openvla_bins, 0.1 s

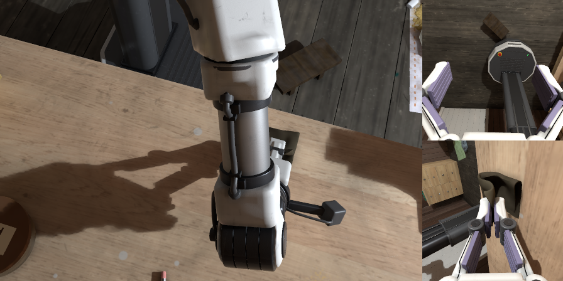R 98 15 702, 24 -43 87, -18 86 47, 3. L 615 -756 698, 0 43 90, -30 86 -41, 96. Camera 1558, 0 -43 -90

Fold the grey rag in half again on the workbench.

128 129 129 128 128 128 11 128 128 128 128 128 128 255
